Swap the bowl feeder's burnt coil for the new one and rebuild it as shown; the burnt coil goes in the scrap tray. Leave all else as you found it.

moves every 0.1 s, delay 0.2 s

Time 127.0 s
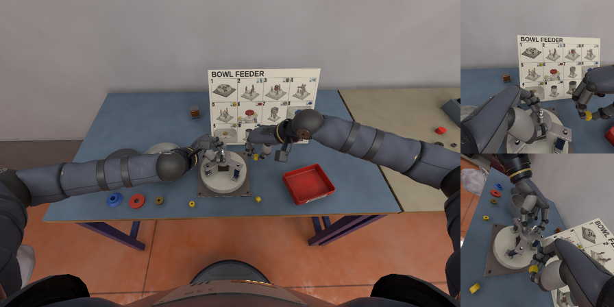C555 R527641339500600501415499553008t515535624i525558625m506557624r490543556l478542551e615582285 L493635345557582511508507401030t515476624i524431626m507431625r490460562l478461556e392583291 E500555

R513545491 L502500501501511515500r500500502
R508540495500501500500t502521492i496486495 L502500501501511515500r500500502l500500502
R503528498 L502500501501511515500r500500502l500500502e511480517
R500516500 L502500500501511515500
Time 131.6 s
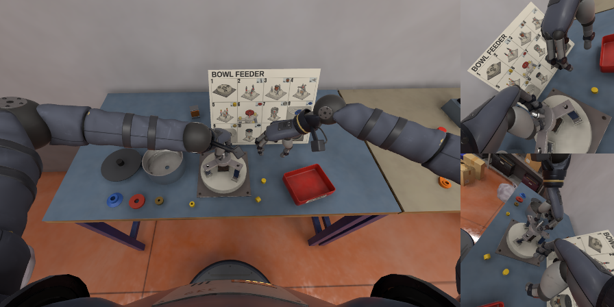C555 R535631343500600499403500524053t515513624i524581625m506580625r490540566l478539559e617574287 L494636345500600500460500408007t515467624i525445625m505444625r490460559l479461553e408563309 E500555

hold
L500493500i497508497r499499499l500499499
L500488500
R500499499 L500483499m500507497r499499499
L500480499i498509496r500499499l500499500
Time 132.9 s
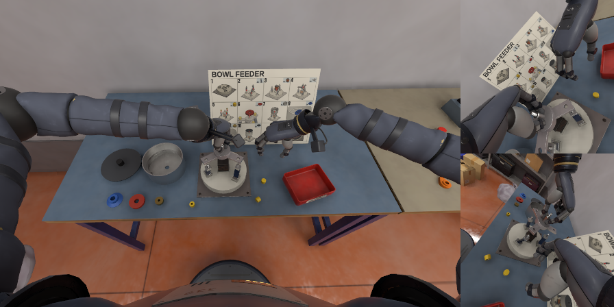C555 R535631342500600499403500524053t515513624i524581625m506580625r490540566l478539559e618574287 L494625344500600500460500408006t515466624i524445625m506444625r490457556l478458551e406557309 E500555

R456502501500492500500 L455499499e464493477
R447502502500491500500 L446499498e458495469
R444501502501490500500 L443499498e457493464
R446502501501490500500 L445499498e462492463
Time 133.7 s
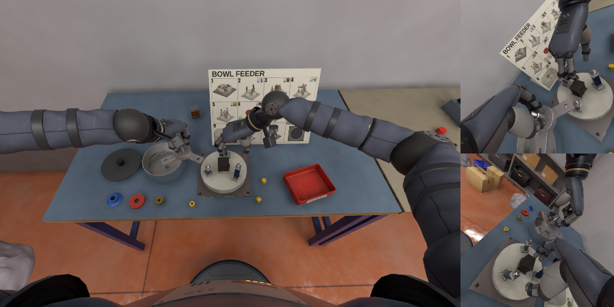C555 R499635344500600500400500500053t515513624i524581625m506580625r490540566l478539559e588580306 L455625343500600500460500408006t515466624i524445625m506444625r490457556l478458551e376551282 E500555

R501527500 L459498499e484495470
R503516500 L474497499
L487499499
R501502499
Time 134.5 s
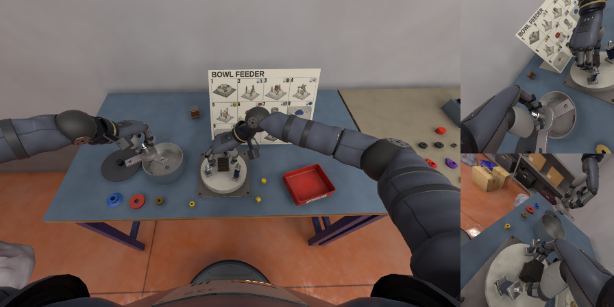C555 R494648344500600500400500497053t515513624i524581625m506581625r490540566l478539559e584586305 L433625343500600500460500408006t515466624i524445625m506444625r490457556l478458551e368550268 E500555

hold
L501499499
hold
L501498500
L501498500
hold
Rt500505500i499495500m500495500
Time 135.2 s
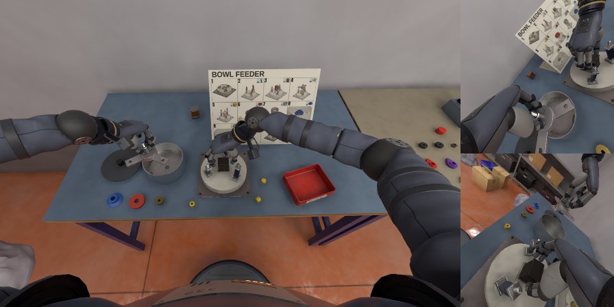C555 R494648344500600500400500497053t515513624i524581625m506581625r490540566l478539559e584586305 L433625343500600500460500408006t515466624i524445625m506444625r490457556l478458551e368550268 E500555

hold
Ri500495500
Rt500504500i500495500m500496500
Ri500495500m500496500
Rt500503500i500495500m500496500
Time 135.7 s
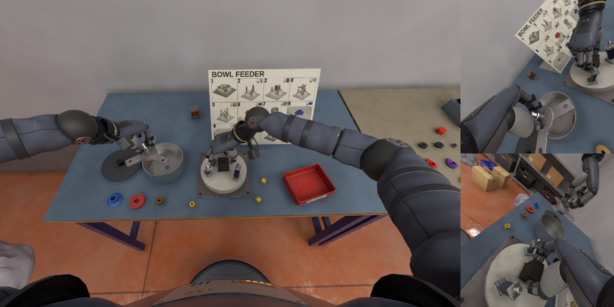C555 R494648344500600500400500497043t515518624i524576625m506576625r490540566l478539559e584586305 L433625343500600500460500408006t515466624i524445625m506444625r490457556l478458551e368550268 E500555

Rt500503500i500495500m500496500
Rt500499500i501500500m500496500
Rt501504500i500498500m500499500
Rt501512498i499494499m500496499r500501498l501500498
Rt502521495i498490497m500492497r500500497
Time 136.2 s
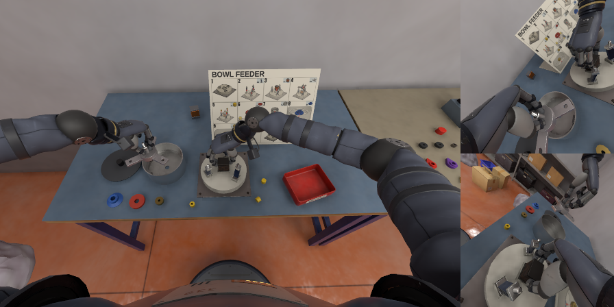C555 R494648344500600500400500497036t515520624i524571626m506571625r490540566l479539559e584586305 L433625343500600500460500408006t515466624i524445625m506444625r490457556l478458551e368550268 E500555

Rt502521495i498489497m499491497l501500497
Rt502521495i499488497m499489497r500500497
Rr500500497l500500498
Rt502521495r500500497l500500498 Lt502481493i497512495m500509495
Rr500500497l500500498
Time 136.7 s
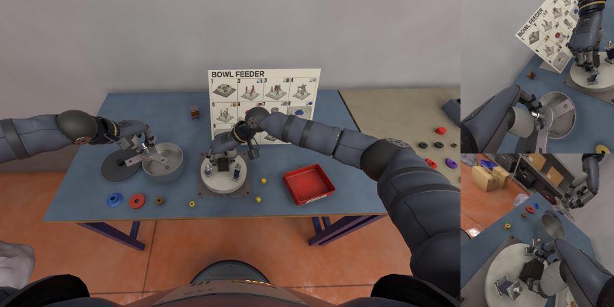C555 R494648344500600500400500497034t515522624i524570625m506571625r490540562l479540556e584586305 L433625343500600500460500408006t515466624i524445625m506444625r490457556l478458551e368550268 E500555

hold
R501498500r500501497l500501498
hold
hold
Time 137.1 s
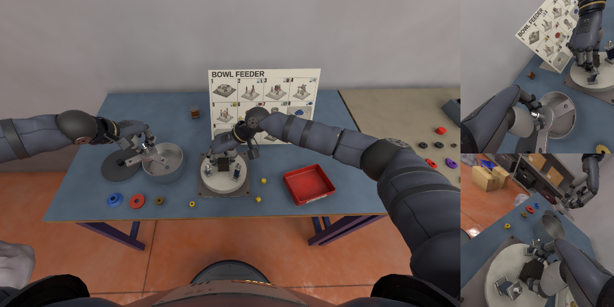C555 R494648344500600500400500497034t515522624i524570625m506571625r490540558l479540553e584586305 L433625343500600500460500408006t515466624i524445625m506444625r490457556l478458551e368550268 E500555

R501486499500501500500r499501499l500501498
R501471499500503500500
R501457500501508500500e512477506
R503450499500513500500r500501499
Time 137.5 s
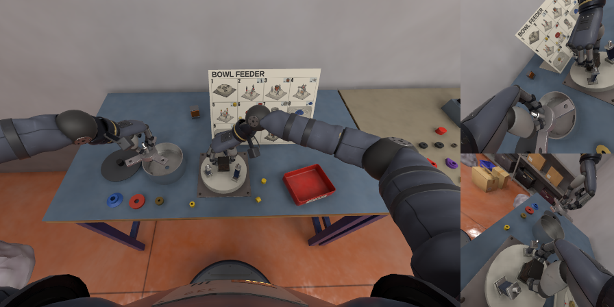C555 R495642344500600500400500499034t515522624i524570625m506570625r490541557l478541551e586584306 L433625343500600500460500408006t515466624i524445625m506444625r490457556l478458551e368550268 E500555

R515456497500516500500
R528469494500517500500
R541483492500517500500
R549493491500516500500
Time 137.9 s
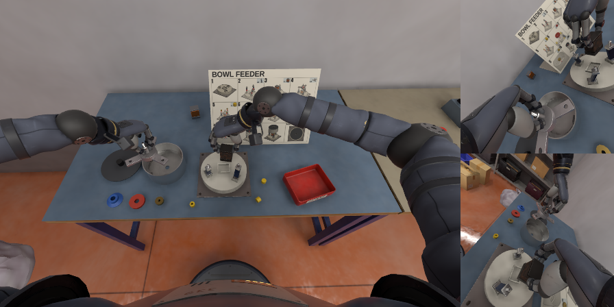C555 R503624343500600501403500525034t515522624i524570625m506570625r490542556l478541551e596574305 L433625343500600500460500408006t515466624i524445625m506444625r490457556l478458551e369550268 E500555

R552500490499515500500
R551502490499515500500e541492466
R549505490500515500500e536492465
R548509490500516500500e532494463
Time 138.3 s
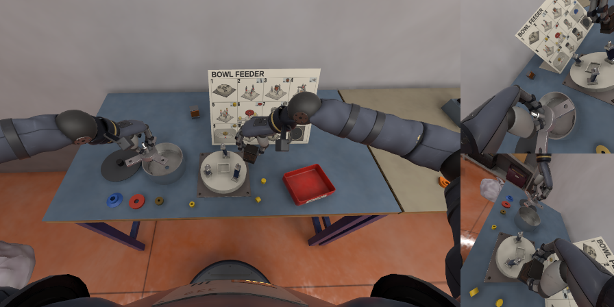C555 R525624339500600500412500547034t515522624i524570625m506570625r490542556l478541551e614572291 L433625343500600500460500408006t515466624i524445625m506444625r490457556l478458551e368550268 E500555

R549512490500516500500e529494462
R549514491500516500500e526493462
R549515491499515500500e522492463
R549515491499515500500e519490464
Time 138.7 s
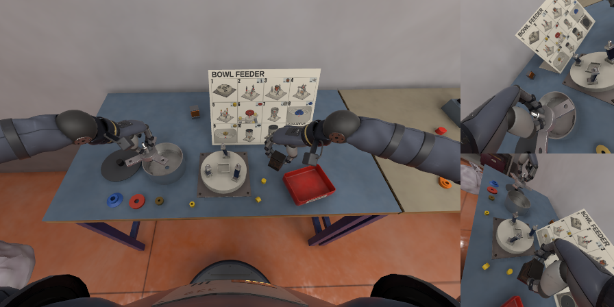C555 R546630335500600500426499567034t515522624i524570625m506570625r490542556l478541551e627569274 L433625343500600500460500408006t515466624i524445625m506444625r490457556l478458551e368550268 E500555

R548515491500515499500e516489466
R546517490500515499500e513489469
R539522492500513500500
R529529494500509500500
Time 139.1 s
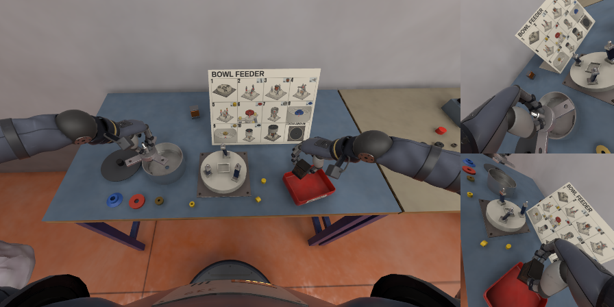C555 R565637332500600500441500580034t515522624i524570625m506570625r490542556l478541551e635564259 L433625343500600500460500408006t515466624i524445625m506444625r490457556l478458551e368550268 E500555

R515532497500505499500
R504531499
R499523500
R500513499
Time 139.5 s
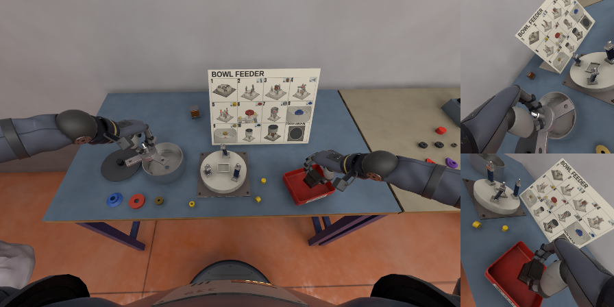C555 R573651330500600500448500585034t515522624i524570625m506570625r490542556l478541551e635567257 L433625343500600500460500408006t515466624i524445625m506444625r490457556l478458551e368550268 E500555

R500504499
hold
hold
hold
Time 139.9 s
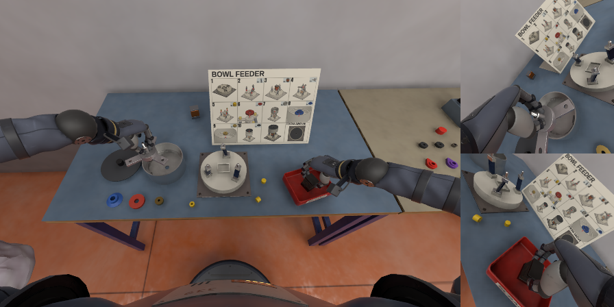C555 R573655330500600500448500585034t515522624i524570625m506570625r490542556l478541551e634569258 L433625343500600500460500408006t515466624i524445625m506444625r490457556l478458551e368550268 E500555

R500500500t500516496i499491498m500492497r500501500
R500499500500499500500t500506499i500497499m500497499
Rt500499500i500501500m500501500r500499500
R500497499t500498500i500502500m500502500r500499500
R500489499500501500500t500497500i500504500m500503500
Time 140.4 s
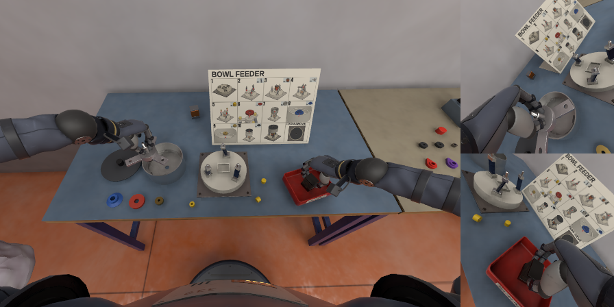C555 R573655330500600500447500585035t515521624i524571625m506571625r490543556l478541551e634569258 L433625343500600500460500408006t515466624i524445625m506444625r490457556l478458551e368550268 E500555

R500479499t500497500i500504500m500504500
R500468499t501491500i500510500m500510500r500500503l500500503
R500460500t501493500r500499504l500499503
R500457500t500495500m500506500r500499507l501498506
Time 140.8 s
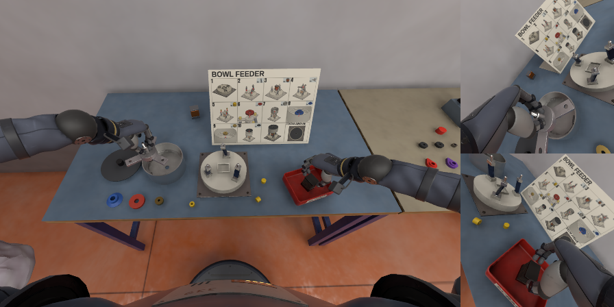C555 R573646330500600500448500585046t515516624i524577625m506577626r490542557l478541551e636565256 L433625343500600500460500408006t515466624i524445625m506444625r490457556l478458551e368550268 E500555

R500460499t500499500l500499504
R500469499r500499504l500500503
R500480500r500500502l500500502
R501490500r500500502
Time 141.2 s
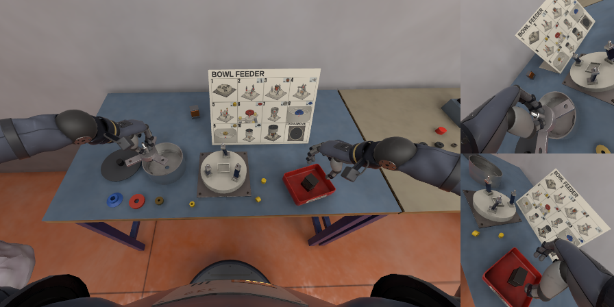C555 R573631330500600500448500585057t515511624i524582625m506582626r490541563l478540557e637559253 L433625343500600500460500408006t515466624i524445625m506444625r490457556l478458551e368550268 E500555

hold
Rl500500501
hold
B500500501
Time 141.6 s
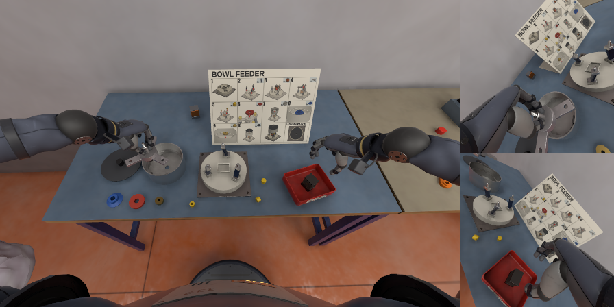C555 R573627330500600500448500585057t515511624i524583625m506582626r490540566l478540559e638558252 L433625343500600500460500408006t515466624i524445625m506444625r490457556l478458551e368550268 E500555

B502500508
Rl501499501 B507500520
R499500501 L499499500 B512500535
B516501548
B519501559
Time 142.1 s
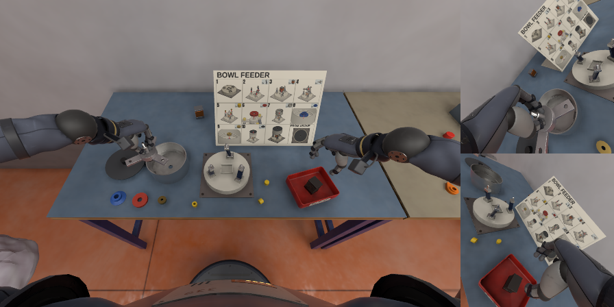C555 R573627330500600500448500585057t515511624i524583625m506582626r490540566l479539560e637559253 L433625343500600500460500408006t515466624i524445625m506444625r490457556l478458551e368550269 E500555

R498500501 L498500500 B522501566
B524502571
L499499499500499500500 B524502574
B524502571
